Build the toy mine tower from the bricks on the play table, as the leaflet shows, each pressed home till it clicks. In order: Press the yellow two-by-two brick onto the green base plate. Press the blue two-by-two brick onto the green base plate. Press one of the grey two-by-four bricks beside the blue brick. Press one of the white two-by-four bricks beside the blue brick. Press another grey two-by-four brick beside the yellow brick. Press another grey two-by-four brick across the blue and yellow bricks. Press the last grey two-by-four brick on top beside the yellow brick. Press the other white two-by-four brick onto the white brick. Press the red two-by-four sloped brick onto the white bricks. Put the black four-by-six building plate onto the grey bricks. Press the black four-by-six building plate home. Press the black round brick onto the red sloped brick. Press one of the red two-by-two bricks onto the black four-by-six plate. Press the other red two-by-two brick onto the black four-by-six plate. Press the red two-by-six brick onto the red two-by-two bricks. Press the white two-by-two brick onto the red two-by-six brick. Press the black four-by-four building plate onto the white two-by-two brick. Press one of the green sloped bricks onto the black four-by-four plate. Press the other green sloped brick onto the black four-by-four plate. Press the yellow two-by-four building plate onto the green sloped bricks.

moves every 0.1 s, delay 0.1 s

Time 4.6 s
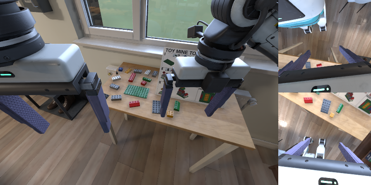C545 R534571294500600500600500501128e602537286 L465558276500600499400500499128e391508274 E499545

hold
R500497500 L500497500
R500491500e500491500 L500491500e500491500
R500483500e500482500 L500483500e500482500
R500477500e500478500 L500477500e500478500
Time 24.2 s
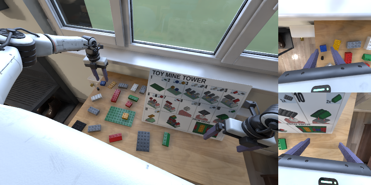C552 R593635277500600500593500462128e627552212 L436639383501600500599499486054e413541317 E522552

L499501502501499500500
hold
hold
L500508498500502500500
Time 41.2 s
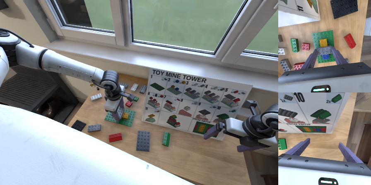C552 R593635277500600500593500462128e628552212 L473642318500600500474500403063e406539315 E522552

L500508500
L499506500
hold
hold
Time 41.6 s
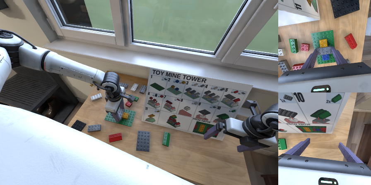C552 R593635277500600500593500462128e628552212 L473644318500600500474500403063e407540315 E522552

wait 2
L501501500
L501502500
L501504499
L500506499
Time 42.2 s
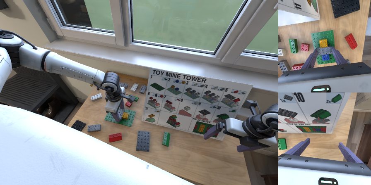C552 R593635277500600500593500462128e628552212 L473644318500600500474500403063e407540315 E522552

L500509499499500499500
L500512499
L500512499
L500510499
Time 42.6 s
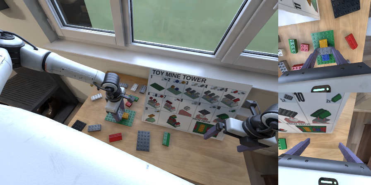C552 R593635278500600500593500462128e628552213 L473645319501600500474500403063e407541315 E522552

hold
hold
L500505499
L499500499500500500514
L499499499500500500510
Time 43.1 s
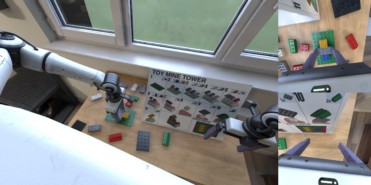C552 R593635277500600500593500462128e628552212 L473645319501600500474500403063e407541315 E522552

hold
hold
L501498500
L500488500
